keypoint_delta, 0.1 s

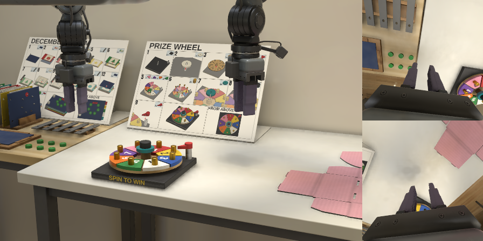R 150 269 1183, 0 100 0, 38 0 -93, 33. L -293 309 1372, 0 100 0, 91 0 -41, 29. Base. Camera 421, 0 24 97, 100 1 0

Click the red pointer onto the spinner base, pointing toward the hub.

done
